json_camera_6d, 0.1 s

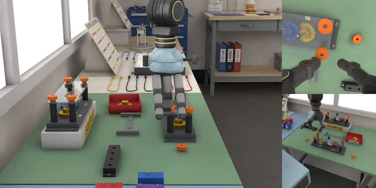R 71 34 1184, 1 96 27, 6 27 -96, 34, tips 0 -30 176, 30 125 157, 0 28 178, -30 124 157. Base. Camera 462, -1 -96 -27
{"arm": {"position": [0.071, 0.034, 1.184], "rotation": [0.998, -0.026, 0.056, 0.060, 0.268, -0.962], "gripper": 0.034, "thumb": [0.000, -0.030, 0.176], "index": [0.030, 0.125, 0.157], "middle": [0.000, 0.028, 0.178], "ring": [-0.030, 0.124, 0.157]}, "base": [0.000, 0.000, 0.000]}

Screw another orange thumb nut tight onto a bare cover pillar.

{"arm": {"position": [0.088, 0.034, 1.193], "rotation": [0.996, -0.034, 0.085, 0.091, 0.267, -0.959], "gripper": 0.037, "thumb": [0.000, -0.032, 0.176], "index": [0.030, 0.125, 0.157], "middle": [0.000, 0.027, 0.178], "ring": [-0.030, 0.124, 0.158]}, "base": [0.000, 0.000, 0.000]}
